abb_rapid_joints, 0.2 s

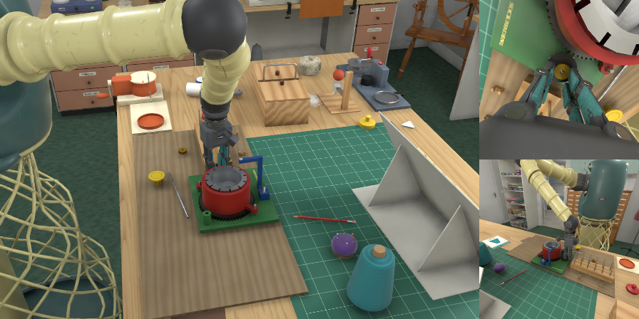R joints 109 37 37 119 -96 -48 -18, 598 -186 66, -1 0 -100, -100 -8 1, 26. Torso joints 846. Base. Camera 218 -1276 919, 31 75 -58, 92 -38 0
MoveAbsJ [109.0,37.1,37.5,118.7,-95.6,-47.6,-18.0], vmax, fine, tool0;
g_MoveTo 25.8;
Set_torso [846.1];
Set_base [0.0,0.0,0.0];

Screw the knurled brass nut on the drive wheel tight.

MoveAbsJ [108.9,37.6,38.0,118.5,-95.4,-47.9,-8.2], vmax, fine, tool0;
g_MoveTo 16.6;
Set_torso [842.5];
